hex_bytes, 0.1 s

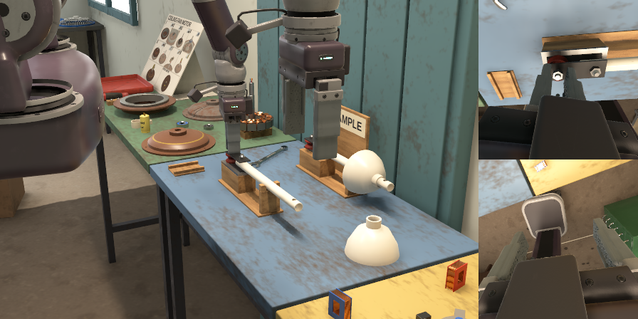R 83 235 712, 0 100 0, 27 0 -96, 94. L -24 453 1314, 0 100 0, 16 -1 -99, 21. Camera 1368, -1 35 94, 100 2 0

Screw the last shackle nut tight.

8008008008008008000008017FA7F97E9805528C7F
